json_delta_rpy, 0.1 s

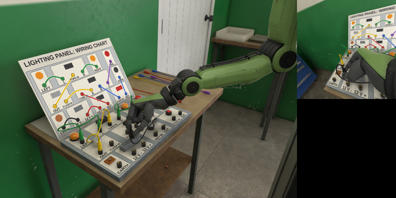R 502 -126 923, 47 51 -72, 74 -67 0, 0, tips 16 36 124, 16 58 126, 6 45 62, -10 43 55. Camera 556 439 1332, -15 -87 -47, -99 17 1

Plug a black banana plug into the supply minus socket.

{"arm": {"position": {"x": -0.8, "y": 1.3, "z": -0.8}}}
